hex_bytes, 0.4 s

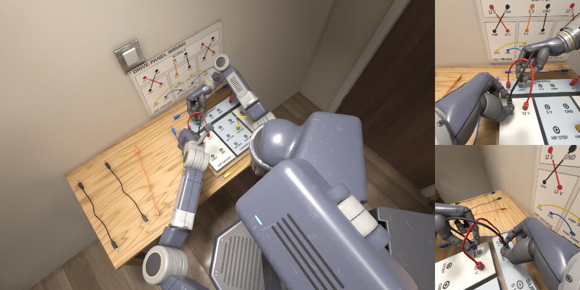R -114 867 572, -2 73 -69, -100 0 3, 0, tips 16 37 124, 16 59 125, 7 45 63, -10 43 56, -22 42 51. L -103 867 482, 34 82 46, 81 0 -59, 2, tips 14 -34 124, 16 -57 126, 6 -45 64, -11 -43 56, -22 -41 51. Base. Camera 957, -3 89 45, 100 3 0

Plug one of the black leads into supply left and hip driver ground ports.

7FC7EB80D8148FA80BFFF800800800800800800800800800800800800800800800800800800800800800FFC8118007FF800800800800800800800800800800800800800800800
